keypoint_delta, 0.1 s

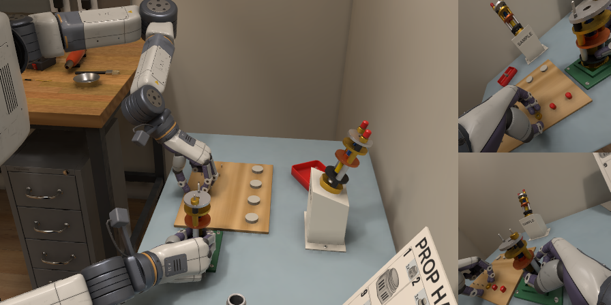R -57 611 744, 15 36 92, 99 -12 -12, 8, tips 22 30 124, 17 63 125, 6 43 72, -10 40 64, -21 39 58. L -75 629 934, 2 100 -1, -99 2 11, 21, tips 15 -28 124, 24 -65 125, 6 -65 125, -10 -40 66, -21 -39 59. Base. Camera 1475, 0 50 87, 100 -1 0

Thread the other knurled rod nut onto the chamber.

R501511501492505499501505499t493499500i498501500m500500500r500500500l500500499 L502505499504500500495500501t500500500i500500500m500500500r500500500l500500500 B500500500
